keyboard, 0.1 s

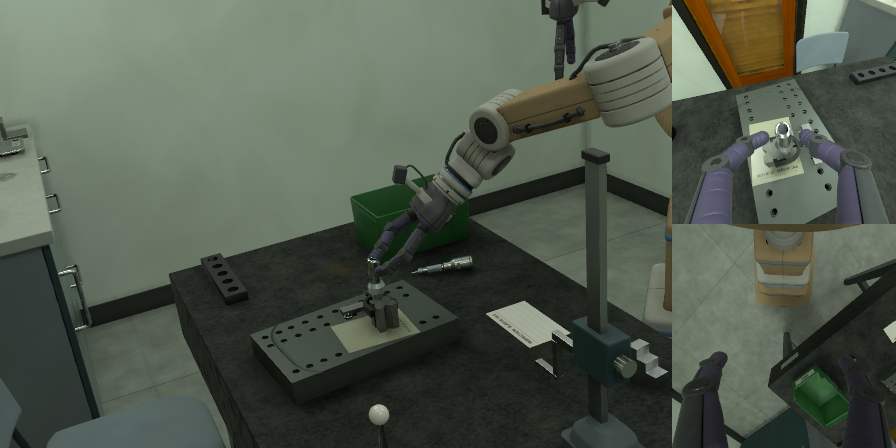R 395 389 1572, 0 100 0, -39 0 -92, 126, tips 0 -74 146, 0 74 147. L -5 554 1150, -76 64 -10, -13 0 99, 34, tips 0 25 146, 0 -25 146. Camera 698, -5 39 92, 99 13 0

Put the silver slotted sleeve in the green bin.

L> a2 f1
